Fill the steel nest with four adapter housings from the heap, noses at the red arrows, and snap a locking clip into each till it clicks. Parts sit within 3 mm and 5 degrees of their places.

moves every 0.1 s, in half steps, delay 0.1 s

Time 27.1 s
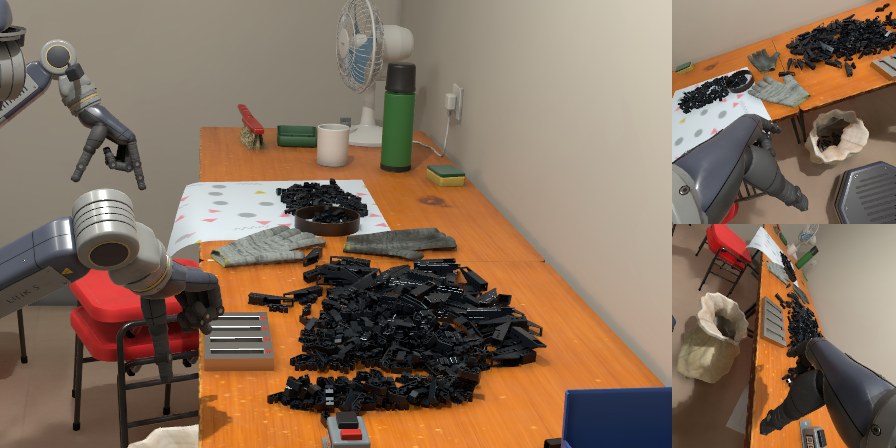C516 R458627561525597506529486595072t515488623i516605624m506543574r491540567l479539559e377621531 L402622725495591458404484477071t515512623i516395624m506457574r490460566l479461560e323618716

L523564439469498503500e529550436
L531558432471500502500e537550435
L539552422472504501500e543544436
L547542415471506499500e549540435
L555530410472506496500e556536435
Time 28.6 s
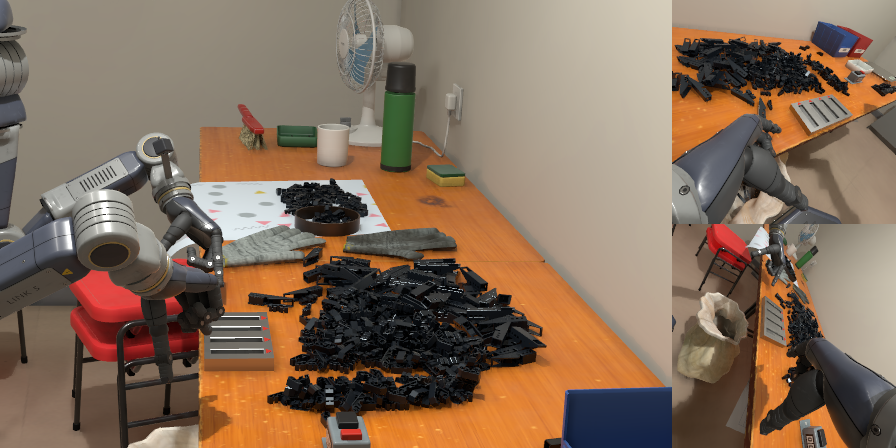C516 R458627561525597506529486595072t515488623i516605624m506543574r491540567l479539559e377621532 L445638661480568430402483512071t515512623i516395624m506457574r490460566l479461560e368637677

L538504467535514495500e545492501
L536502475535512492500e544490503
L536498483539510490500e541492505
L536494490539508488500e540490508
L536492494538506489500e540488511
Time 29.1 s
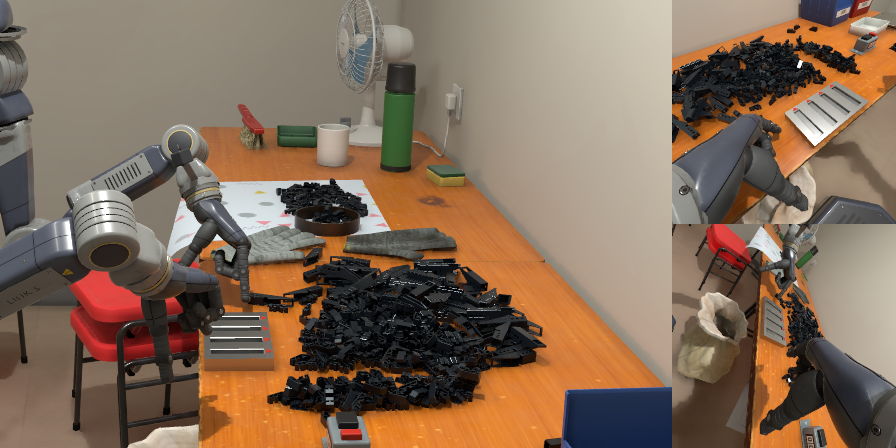C516 R458627561525597506529486595072t515488623i516605624m506543574r491540567l479539559e377621531 L456640654477588459403483519071t515512623i516395624m506457574r490460566l479461560e381635677

L535490500537506487500e538488512
L534486505538506486500e536488513
L533484508537504484500e533488512
L531482509536504485500e532488513
L528480511533502485500e529486513
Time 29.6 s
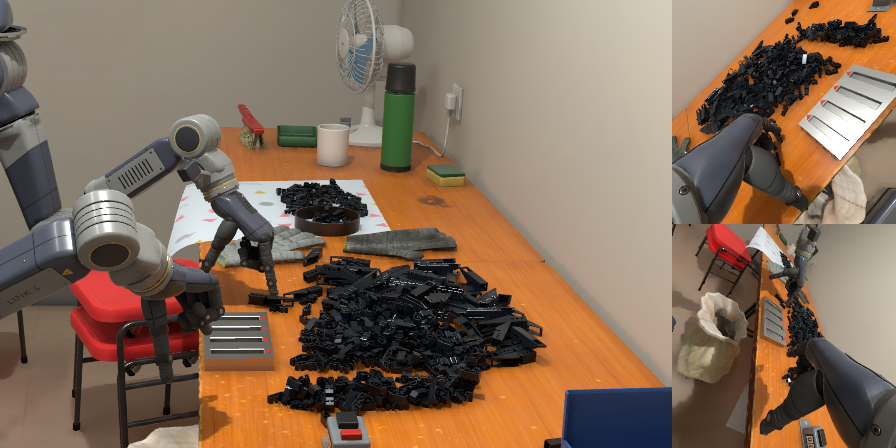C516 R458627561525597506529486595072t515488623i516605624m506543574r491540567l479539559e377621531 L468637655488599498402489519071t515512623i516395624m506457574r490460566l479461560e393631681

L526478515531502486500e526488512
L523480514528502488500e523488511
L522480512525500487500e522488512
L518480510522500489500e517490513
L513484511518502491500e515492509
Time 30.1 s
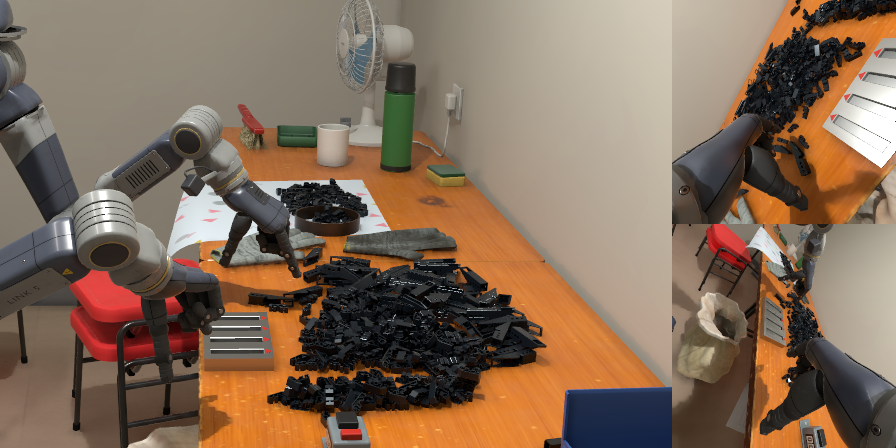C516 R458627561525597506529486595072t515488623i516605624m506543574r491540567l479539559e377621531 L475632660500597525402496518071t515512623i516395624m506457574r490460566l479461560e399628685

L511486510515502491500e511494507
L510488508512500493500e509494506
L506490506509500495500e508494505
L502494503505500497500
hold
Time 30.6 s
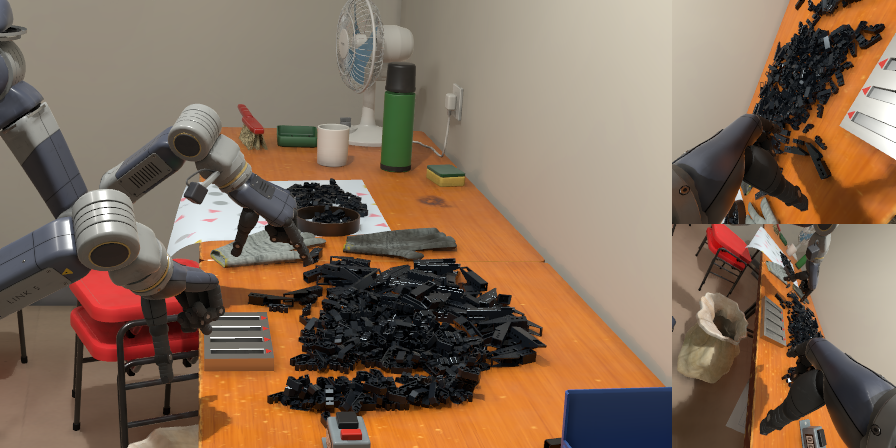C516 R458627561525597506529486595072t515488623i516605624m506543574r491540567l479539559e377621531 L478629662506593536402499519071t515512623i516395624m506457574r490460566l479461560e401626686

L498498501
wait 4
L497498502
hold
hold
L497512502t500498501i500502501
L497526502t500495501i500504501
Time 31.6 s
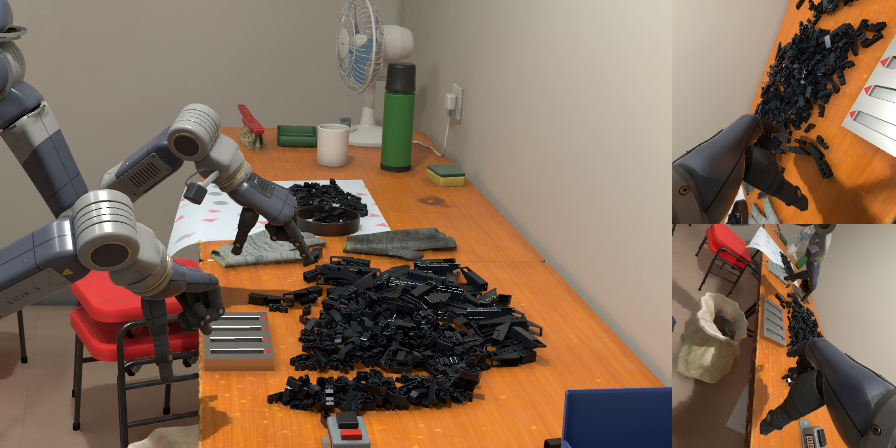C516 R458627561525597506529486595072t515488623i516605624m506543574r491540567l479539559e377621531 L478629662506593536402499519071t515512623i516395624m506457574r490460566l479461560e400627686

L497540502
L498550501t500493501i500507501
L498544501
L498530501
L497514502
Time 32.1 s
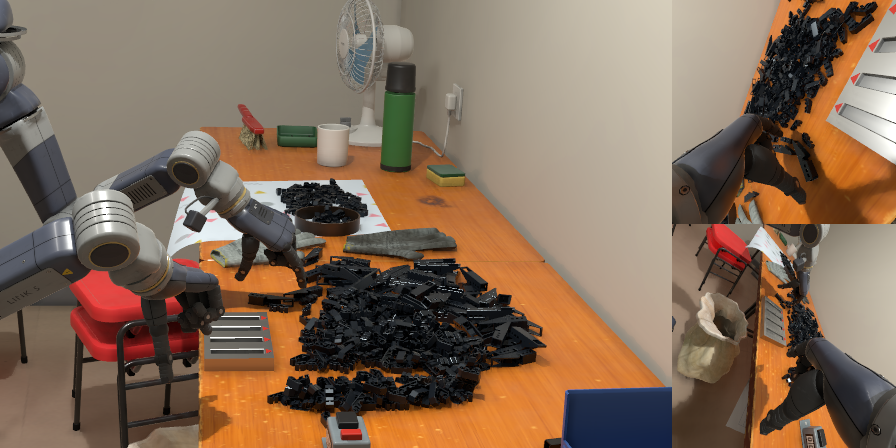C516 R458627561525597506529486595072t515488623i516605624m506543574r491540567l479539559e377621531 L478640662506593537402499519059t515504624i516404626m506457574r490460566l479461560e394630687

hold
hold
Lt499503499
Lt500498501i500505501m500500499r500500499l500500499
Lt500499500i499500500m500499500r500499500
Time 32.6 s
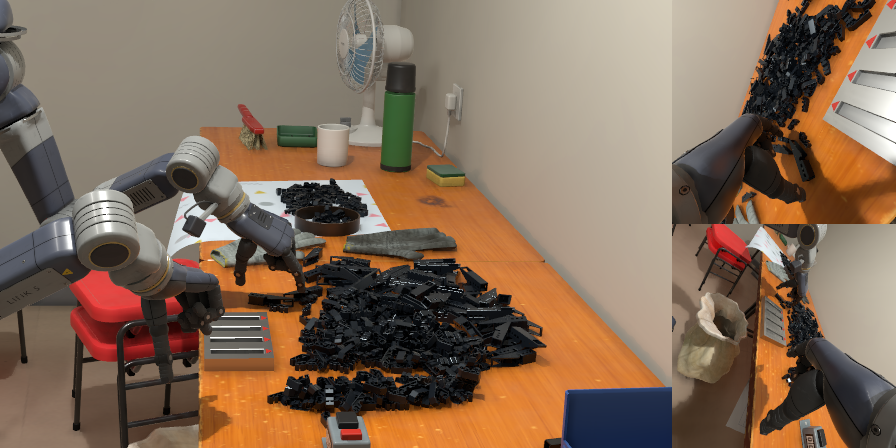C516 R458627561525597506529486595072t515488623i516605624m506543574r491540567l479539559e377621531 L478641662506593537402499519059t515504625i516405626m506457574r490460566l478461560e394631687

Lr500499500
Lm500500501r500500501
L499500503l501500500
L499506503502500499500i500499500
L498514501501502497500
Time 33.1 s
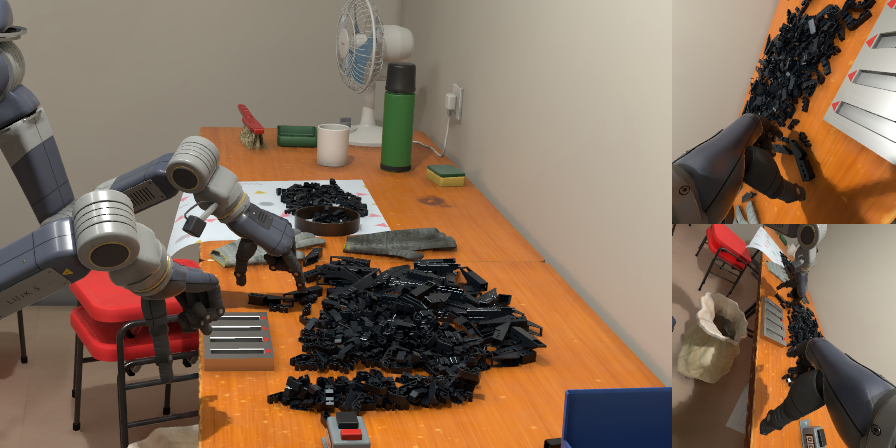C516 R458627561525597506529486595072t515488623i516605624m506543574r491540567l479539559e377621531 L478641663507593537402500519057t515503625i515404626m506456575r490460567l479461559e393631687

L500522500501502497500
L500524500
L498520501
L498514501
L498506501
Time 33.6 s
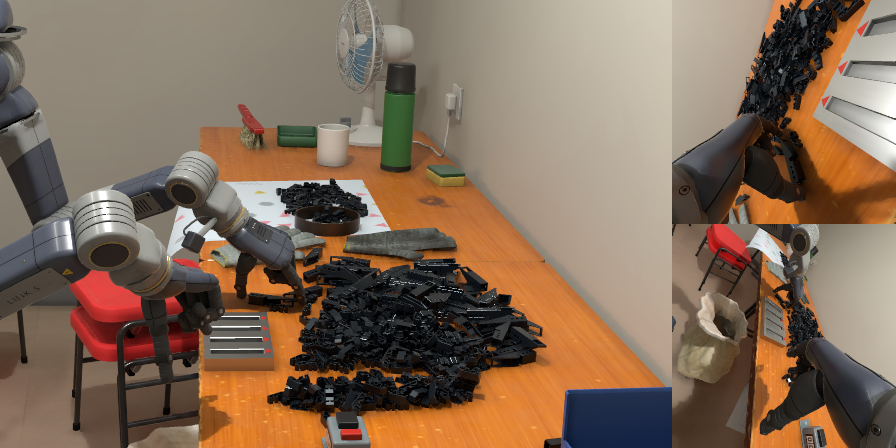C516 R458627561525597506529486595072t515488623i516605624m506543574r491540567l479539559e377621531 L479647662508592537402500519058t515503625i515403626m506456575r490460567l479461559e390632687

hold
hold
Lt500497500i500503500
Lt500491500i500510500
Lt500496501i501503501m500500499r500500499
Lt500495500i500504500m500500497r500500497l500500498
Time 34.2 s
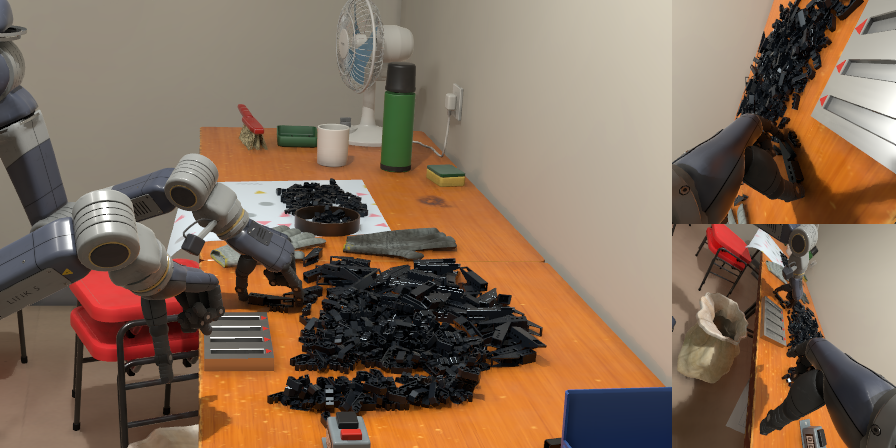C516 R458627561525597506529486595072t515488623i516605624m506543574r491540567l479539559e377621531 L478647662508592537402501519049t515497625i515410626m506457574r490460566l479461559e390632687

Lt500495500i500504500l500500497
Lm500500497r500500497
Lm500500497r500500497l501500497
L499496503t501495500i501504500m500500497r500500497l501499498
L499490503m500500497r500500497
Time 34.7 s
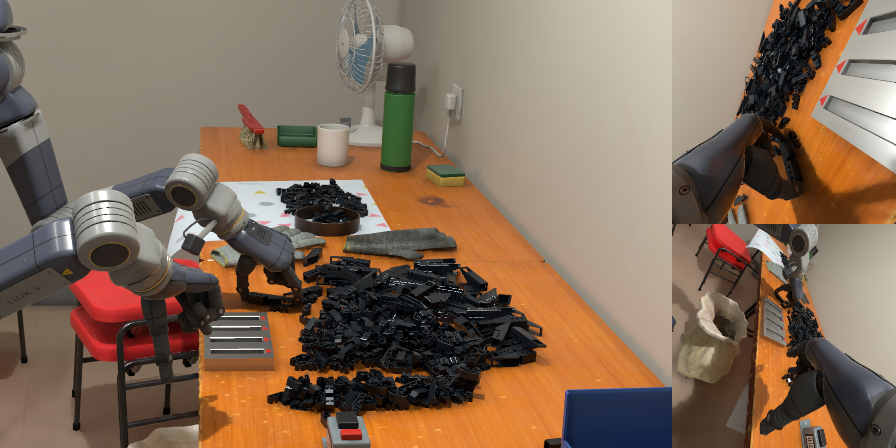C516 R458627561525597506529486595072t515488623i516605624m506543574r491540567l479539559e377621531 L478647662508592537402500519047t515496625i515411626m506456570r490460562l479461556e390632687

L499478503t500495500i500505500m500500497r500499498l500499499
L500468500
L498468501
L497476502t500495500r499499499l500499499
hold
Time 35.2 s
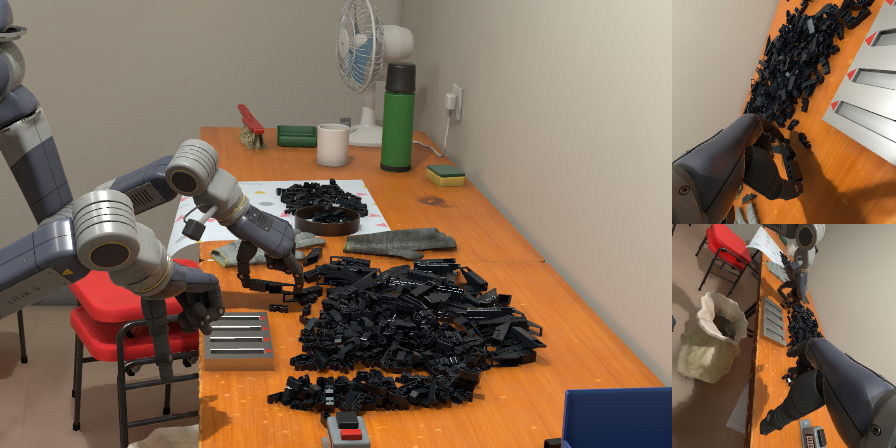C516 R458627561525597506529486595072t515488623i516605624m506543574r491540567l479539559e377621531 L479641662508592537402501519047t515495624i515411625m506456567r490459560l479460554e393631687

L498496501
hold
hold
L497492502496500500500
L494486506489500502500
L487482510474500507500
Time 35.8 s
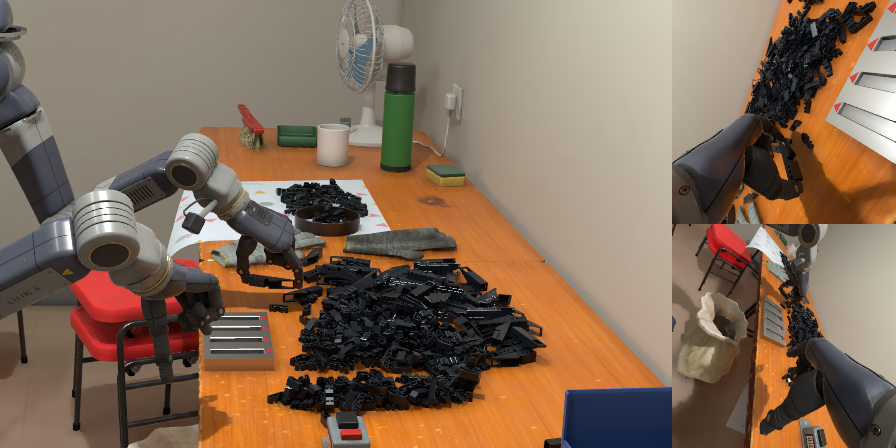C516 R458627561525597507529486595072t515488623i516605624m506543574r491540567l479539559e377621531 L478639662508593535402501520046t515495624i515411625m506456567r490459559l478459553e394631687

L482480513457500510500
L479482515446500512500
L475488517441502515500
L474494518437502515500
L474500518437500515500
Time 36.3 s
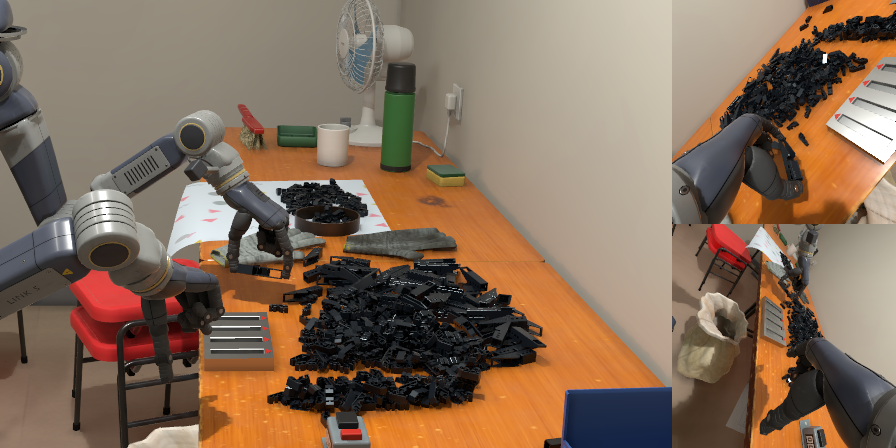C516 R458627561525597507529486595072t515488623i516605624m506543574r491540567l479539559e377621531 L472635664496599485402499521046t515495624i515411625m506456567r490459559l478459553e390632689

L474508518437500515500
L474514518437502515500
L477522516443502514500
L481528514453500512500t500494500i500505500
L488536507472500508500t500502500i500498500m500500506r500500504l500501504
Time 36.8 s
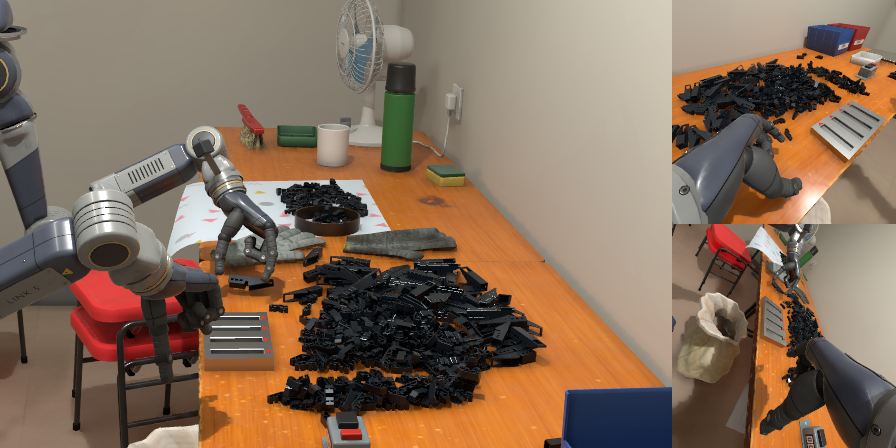C516 R458627561525597506529486595072t515488623i516605624m506543574r491540567l479539559e377621531 L466638667484578439403498522040t515491625i515415626m506456567r490459559l478459553e383634690

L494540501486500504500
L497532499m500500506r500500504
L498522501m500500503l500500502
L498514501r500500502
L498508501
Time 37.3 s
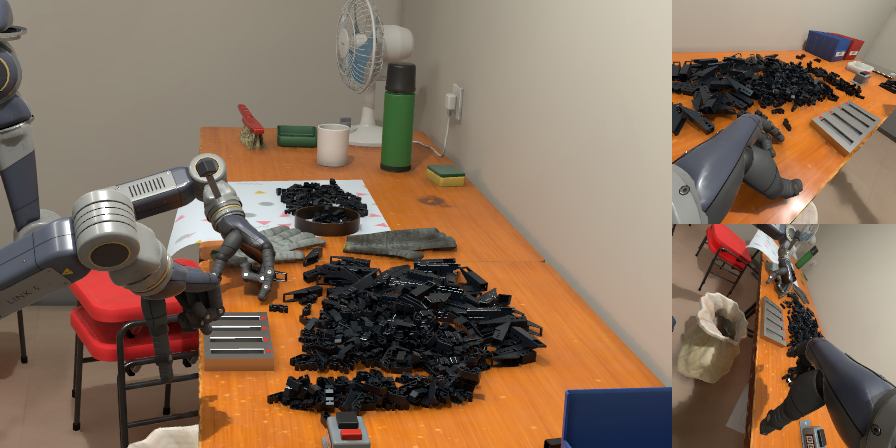C516 R458627561525597506529486595072t515488623i516605624m506543574r491540567l479539559e377621531 L465646667482571432403497522043t515493625i515413626m506457574r490459564l478460558e379635689

Ll501500501
L497502499r500501501
Ll501501501
hold
Lt500505500i500494499
Lt500510500i500488499
Li499486499
Li499489499
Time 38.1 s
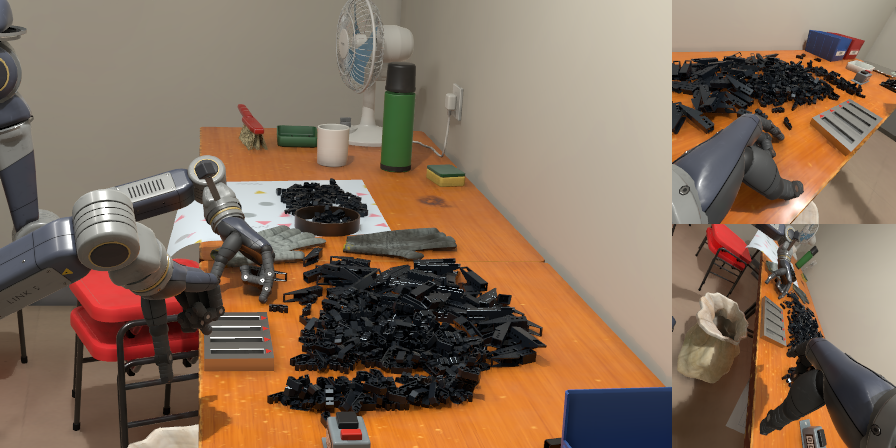C516 R458627561525597506529486595072t515488623i516605624m506543574r491540567l479539559e377621531 L465647667483571432403497522054t515500625i516405625m506457574r490460566l479461559e379636689

Lt500502500i499494499
hold
L498498501i499500500
L498490501i500502500
L498482501500502500500i500504501
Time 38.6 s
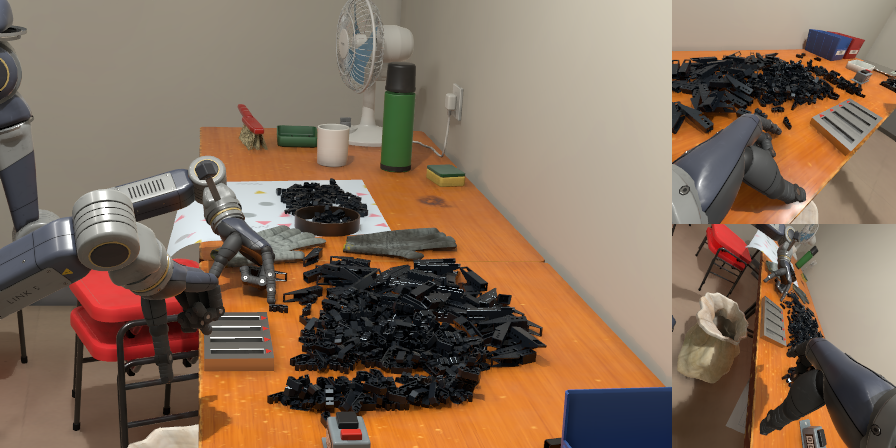C516 R458627561525597506529486595072t515488623i516605624m506543574r491540567l479539559e377621531 L465646667482571432403497522061t515504625i514398624m506457574r490460566l479461559e379636689

L498476501502508499500i501504501
L500474500508516498500i500503501
L502478499515532493500
L502486496520546490500i500501500
L501490495522552489500
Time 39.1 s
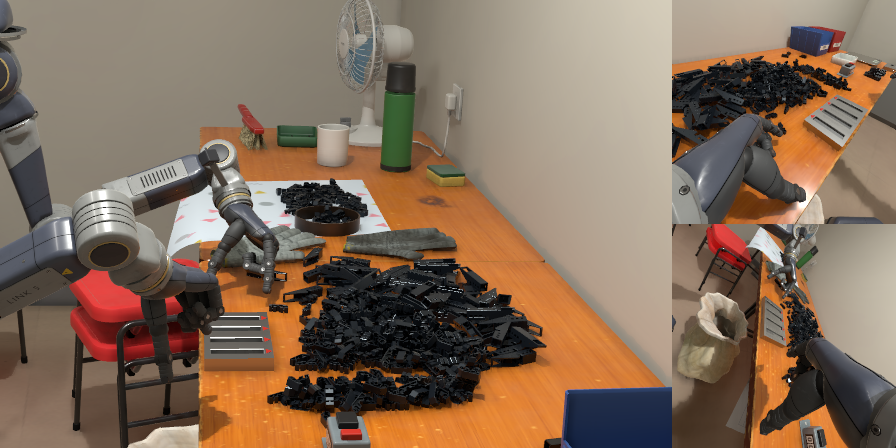C516 R458627561525597506529486595072t515488623i516605624m506543574r491540567l479539559e377621531 L465641667471578445410498544059t515504625i515402626m506457574r490460566l479461559e389632692

L500492496521554485500
L499492494519556481500
L499492494519556481500
L497492495517554478500
L496494498514554477500
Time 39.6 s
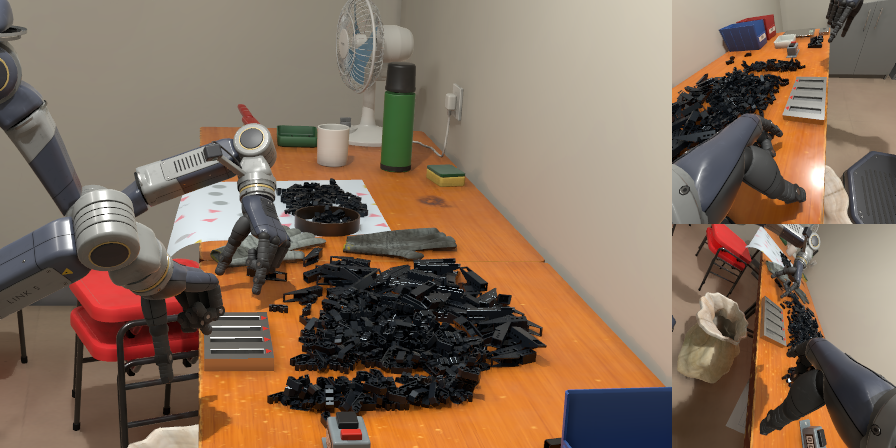C516 R458627561525597506529486595072t515488623i516605624m506543574r491540567l479539559e377621531 L465640667465590476440498580059t515504625i515403625m506457574r490460566l479461559e399626696

L496494498511554477500
L496494498508554474500
L495494496505554474500
L493494497503554475500e514484515
L495492499500554474500e512482530
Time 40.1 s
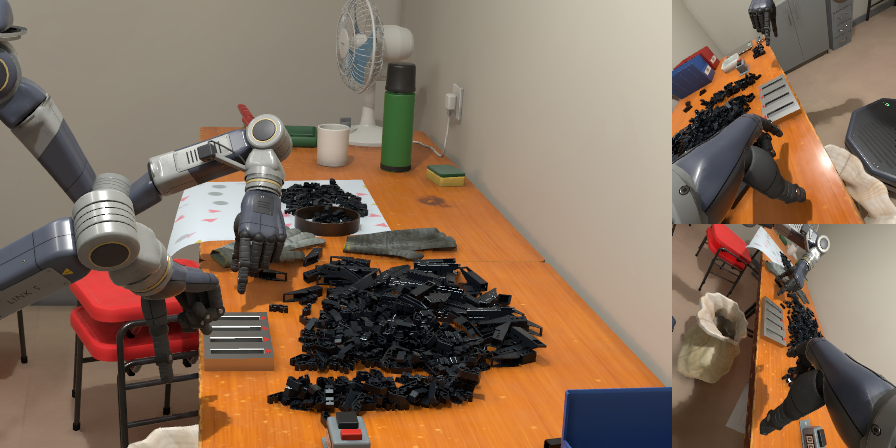C516 R458627561525597506529486595072t515488623i516605624m506543574r491540567l479539559e377621531 L465639667484599500492499600059t515504625i515403625m506457574r490460566l479461559e406621699

L494494501498552473500e509480541
L495496503496542479500e507482538
L497498502496530486500e505484527
hold
L497498499499504498500
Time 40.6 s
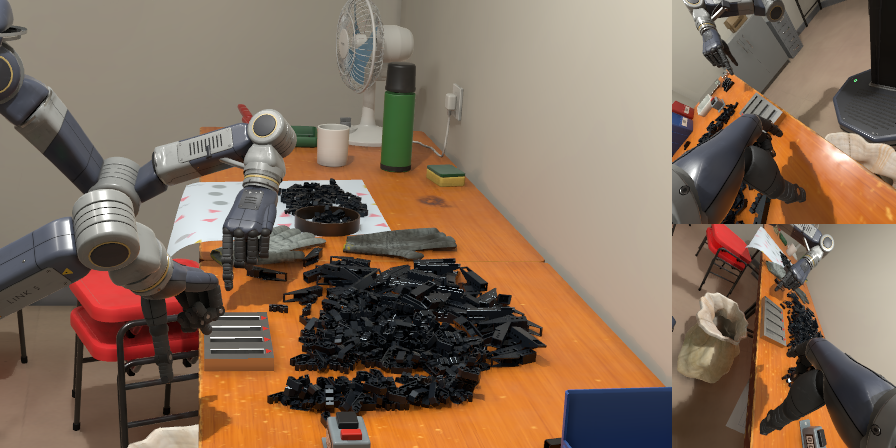C516 R458627561525597506529486595072t515488623i516605624m506543574r491540567l479539559e377621531 L465639667500600501525499597059t515504625i515403625m506457574r490460566l479461559e408617706

hold
hold
L497500502
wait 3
L501498506499492498500i500501500e495498515
L503498512500482496500e485502526
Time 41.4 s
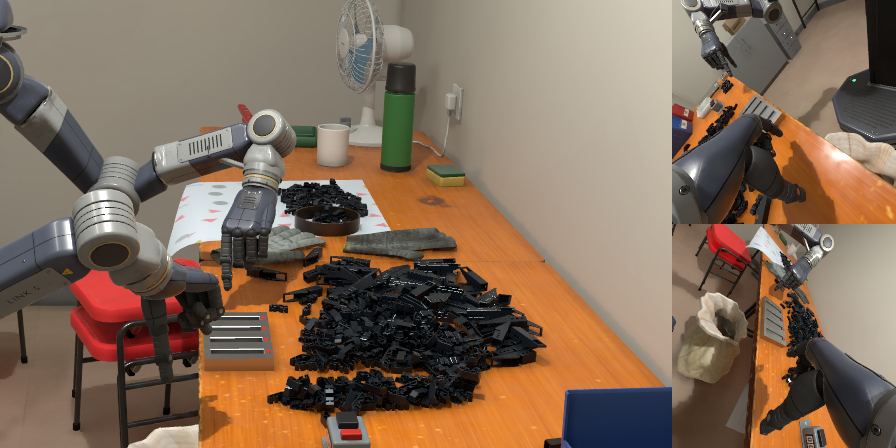C516 R458627561525597506529486595072t515488623i516605624m506543574r491540567l479539559e377621531 L464639667500600500526500597059t515504625i515403625m506457574r490460566l479461559e408617707

L505498523499468491500e469516522
L505500532497456488500
L509500537499446487500
L511498538502442485500
L511496538504442484500
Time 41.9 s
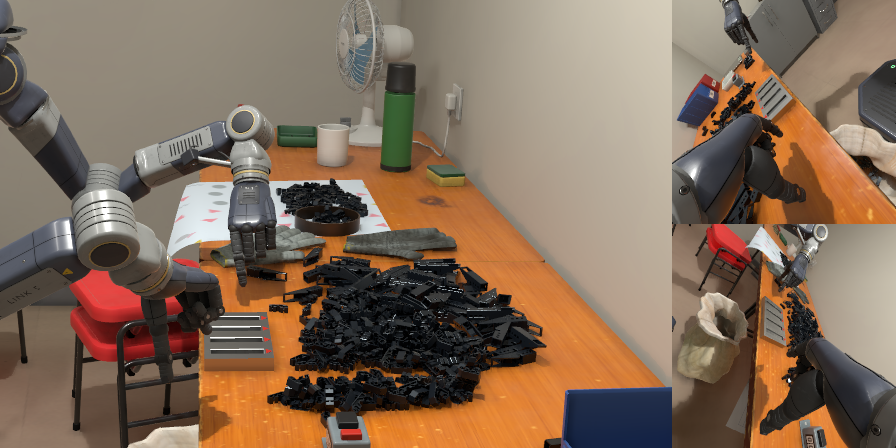C516 R458627561525597506529486595072t515488623i516605624m506543574r491540567l479539559e377621531 L467639674510600502486500599058t515504625i515404625m506457574r490460566l479461559e395624710

L512498539505442485500
L512498539507442484500
L512500539509442485500
L512504539511442487500
L514506538512444488500
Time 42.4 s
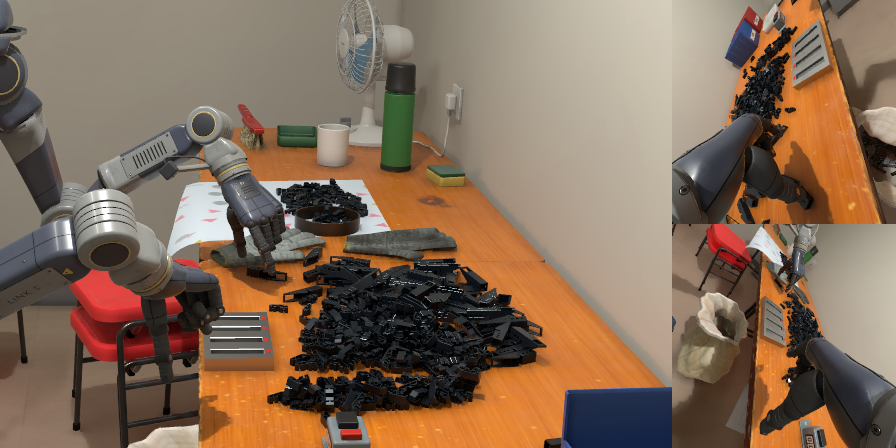C516 R458627561525597506529486595072t515488623i516605624m506543574r491540567l479539559e377621531 L471638686519597516436500577058t515504625i515404625m506457574r490460566l479461559e384631705

L513508537513446490500
L513510532512450493500
L509508523510464494500
L505504516507478496500
L501502509503490498500
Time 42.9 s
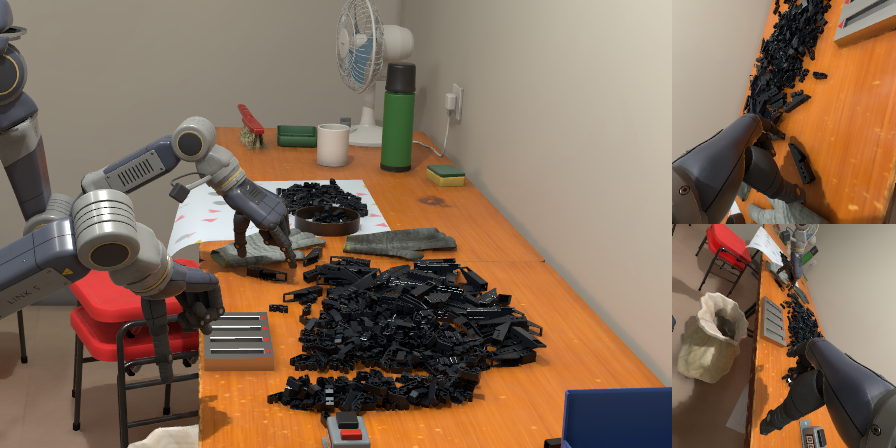C516 R458627561525597506529486595072t515488623i516605624m506543574r491540567l479539559e377621531 L475641694515593533410500543058t515504625i515404625m506457574r490460566l479461559e381633701

hold
hold
L497500499500500500500
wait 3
L497506499
L497514499500498500500
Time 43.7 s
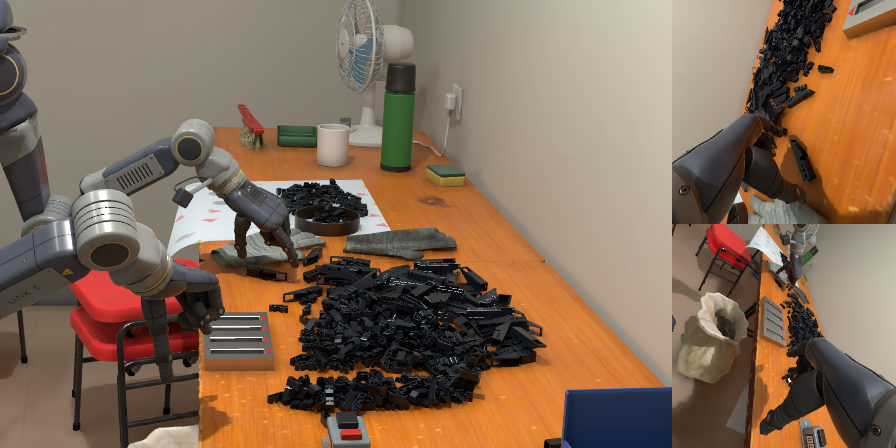C516 R458627561525597506529486595072t515488623i516605624m506543574r491540567l479539559e377621531 L475641695515593534408500540058t515504625i515404625m506457574r490460566l479461559e381633700

L497520499
L497522499
L497520502
L497516502
L498508501
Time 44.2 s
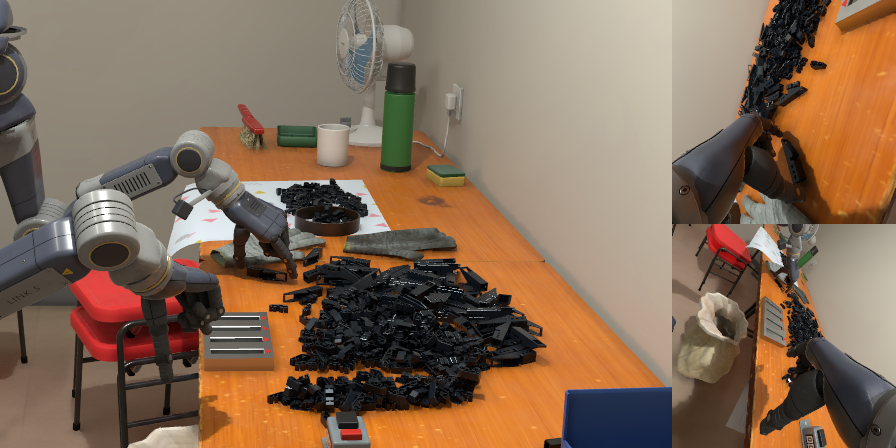C516 R458627561525597506529486595072t515488623i516605624m506543574r491540567l479539559e377621531 L474646695514593535408499539058t515504625i515404625m506457574r490460566l479461559e378634698

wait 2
Lt500497500i500504500
Lt500489500i500505500
Lt500490500i500505500
Lt500497500i500505500
Lt501500500i500501500
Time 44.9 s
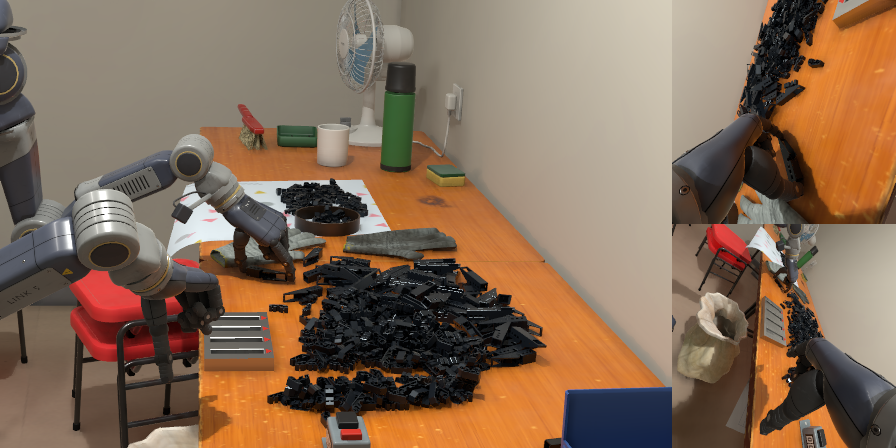C516 R458627561525597506529486595072t515488623i516605624m506543574r491540567l479539559e377621531 L474647695514593535408500539048t515495625i515408625m506457574r490460566l479461559e377635698

L500496500t500497500i500505500m500500499r500500499l500500499
L498490501t500494500i500505501m500500497r500500497l500500497
L498478501t499493500i500506501
L497470499t500494500i500506500m500500497r500500497
L498470501m500500497r500500497l501499498
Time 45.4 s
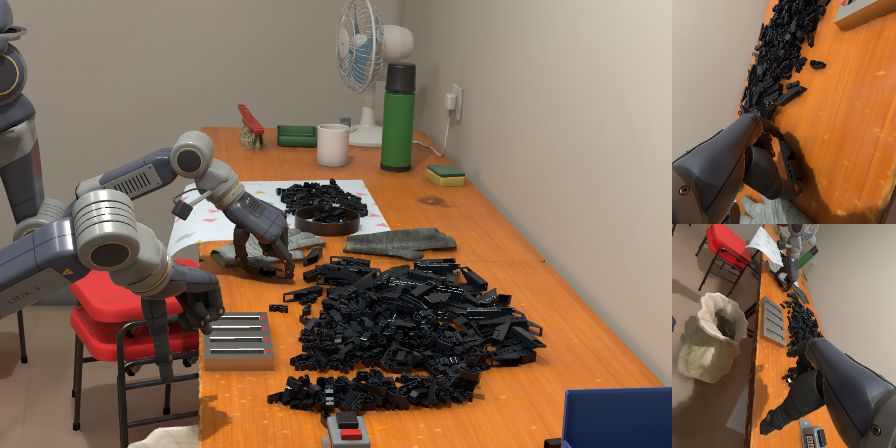C516 R458627561525597506529486595072t515488623i516605624m506543574r491540567l479539559e377621531 L475644695514593535408500539046t515494624i515410626m506457571r490460563l478461557e379634699

L498478501m500500497l501499498
L498486501m500500497r500499498
hold
Li501506501m500499498r500499498l500500499
L498500501
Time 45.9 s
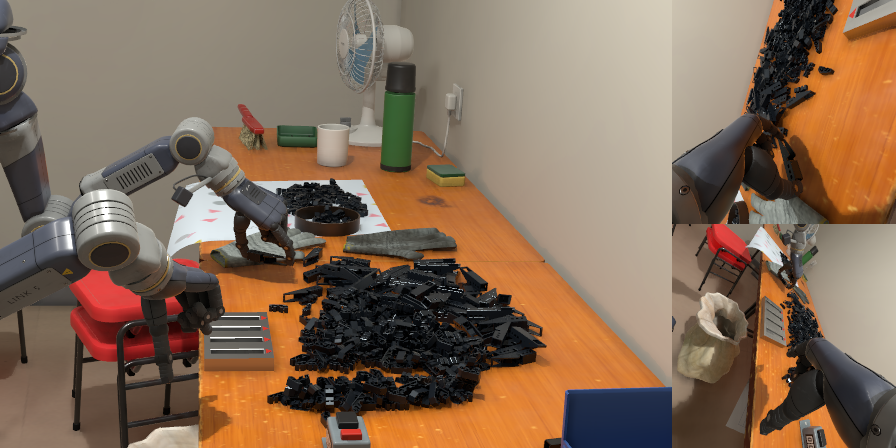C516 R458627561525597506529486595072t515488623i516605624m506543574r491540567l479539559e377621531 L475640695514593535408500539046t515495624i515410625m506457567r490459560l479460555e381633700

hold
L496494498497500502500
L494486494490502506500
L493480485474504511500
L493476476459504518500
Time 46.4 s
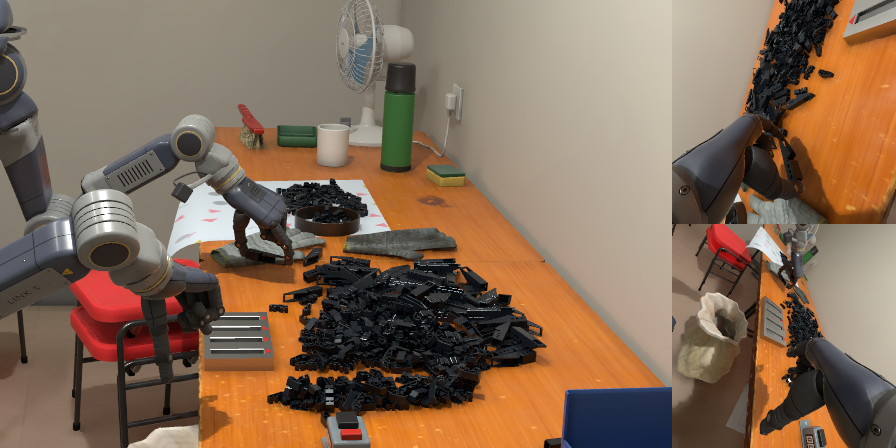C516 R458627561525597506529486595072t515488623i516605624m506543574r491540567l479539559e377621531 L474639694513594531408499540046t515495624i515410626m506456566r490459559l479460554e383633701

L490480469452506525500
L488486465445508529500
L487492463443508530500
L487500463443508530500
L486510462443508533500
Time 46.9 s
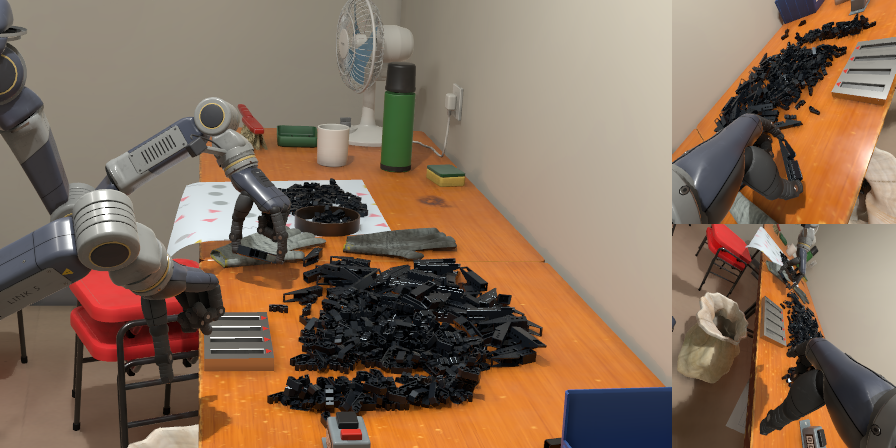C516 R458627561525597506529486595072t515488623i516605624m506543574r491540567l479539559e377621531 L470635682488597481412498547046t515495624i515410626m506456566r490459559l479460554e392628705

L487516463444508532500
L489524467452508529500
L492530472461506524500
L496536482474504516500
L495538491486502508500
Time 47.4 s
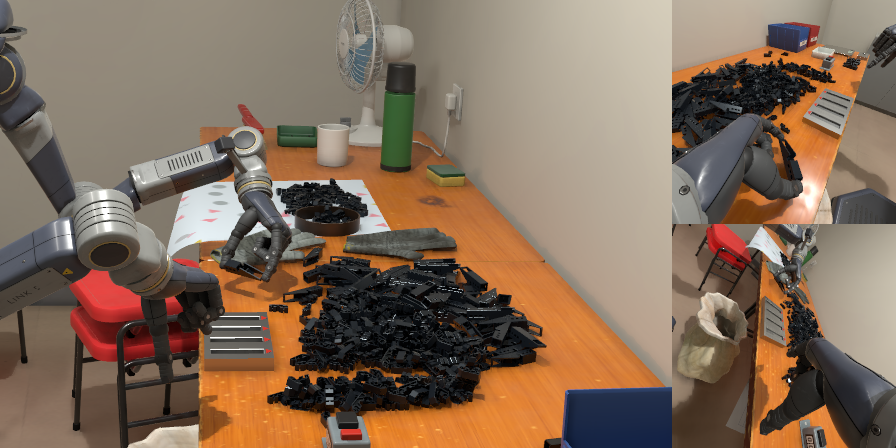C516 R458627561525597506529486595072t515488623i516605624m506543574r491540567l479539559e377621531 L467639672463575446416497554046t515494624i515410626m506456566r490459559l479460554e395627703

L495532496
L497524499
L498514501
L498506501
L498502501
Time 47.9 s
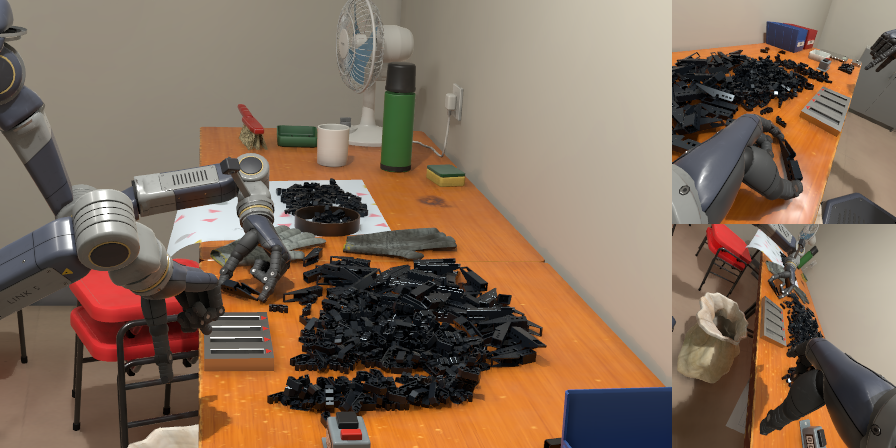C516 R458627561525597506529486595072t515488623i516605624m506543574r491540567l479539559e377621531 L466647671460570442416497555046t515494624i515410626m506456566r490459559l479460554e393628702

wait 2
Lt500497500i499503500
Lt500501500i499500500
Lt500502500i500498500
Lt500503500i500497500
Lt500503500i500495500
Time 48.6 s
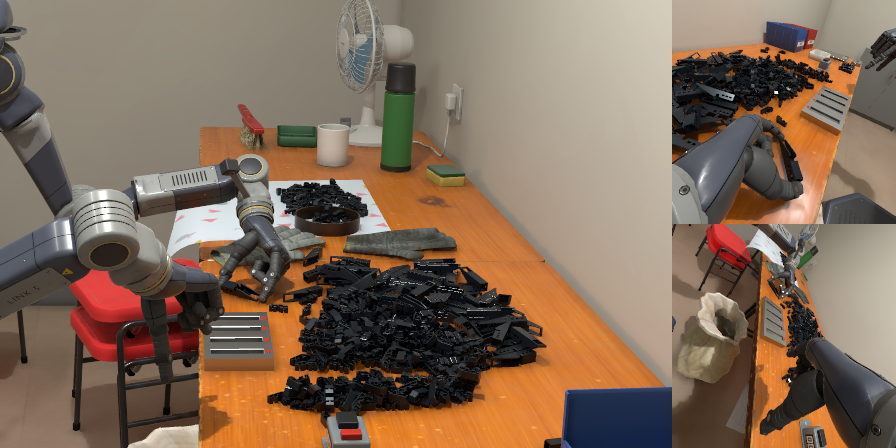C516 R458627561525597506529486595072t515488623i516605624m506543574r491540567l479539559e377621531 L466647671460571442416498555049t515497624i516409626m506456566r490459559l479460554e393628702

Lt500506500i499493500m500500502r500500502l500500501
Lt500506500i499492499m500501505r500500503l500500503
Li499494499m500500506r500500504
Li499496499m500500505r500499503l500500503
Lm500500503r500500502
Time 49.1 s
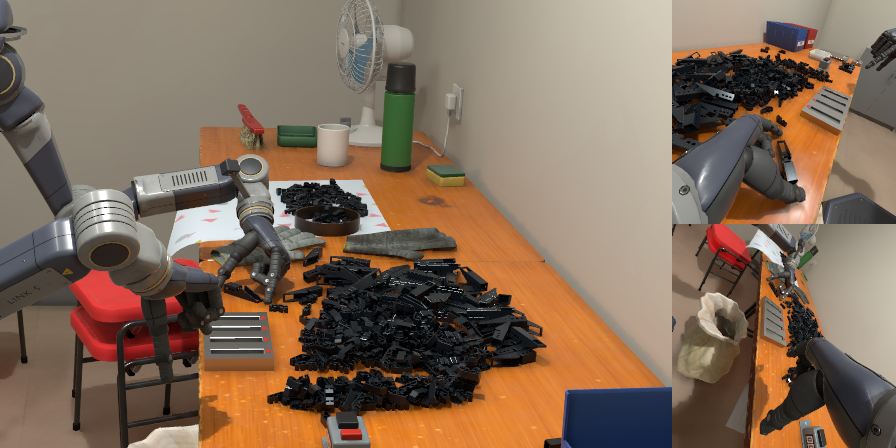C516 R458627561525597506529486595072t515488623i516605624m506543574r491540567l479539559e377621531 L466647671460571442416497555061t515504624i515400625m506456572r490459563l478460557e393628702

L500494500r500500502l500500502
L498486501i499501500m500500501
L498478501502504499500i500503500m500500501
L500474500505510497500i500504501r500501501l501501501
L501476497509524492500
